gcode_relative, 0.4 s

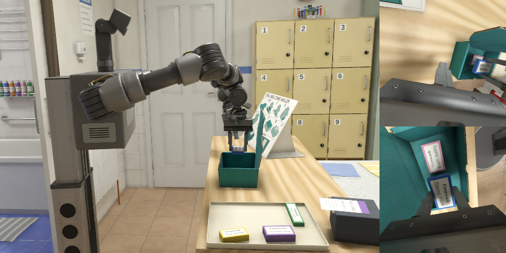R 562 -63 111, -1 -1 -100, -98 20 1, 48. L 587 109 117, 13 -40 -91, -19 -91 38, 0. Base. Camera 318 -1365 472, 4 98 -20, 100 -5 -3

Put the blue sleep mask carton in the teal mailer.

T1 G91 G1 X1.4 Y3.5 Z-0.1 A0.0 B0.0 C0.0 S37.6
